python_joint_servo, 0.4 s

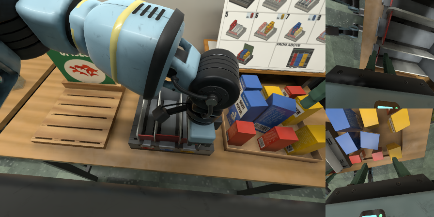R joints 129 70 -78 119 104 -107 52, 411 -341 1033, 0 0 -100, -1 -100 0, 70. L joints 135 3 -102 108 -78 75 12, 359 -59 920, 0 0 -100, 100 0 0, 20. Torso joints 384. Base. Camera 195 6 1276, 58 5 -81, 8 -100 0
right.servo_j([2.251, 1.216, -1.368, 2.082, 1.815, -1.860, 0.913])
right.gripper.move(0.070)
left.servo_j([2.350, 0.049, -1.774, 1.879, -1.355, 1.312, 0.204])
left.gripper.move(0.020)
torso.move(0.384)
base.move(0.000, 0.000, 0.000)

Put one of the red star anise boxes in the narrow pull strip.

right.servo_j([2.251, 1.215, -1.368, 2.081, 1.815, -1.860, 0.914])
left.servo_j([2.426, 0.104, -1.675, 1.874, -1.250, 1.406, 0.156])
left.gripper.move(0.024)
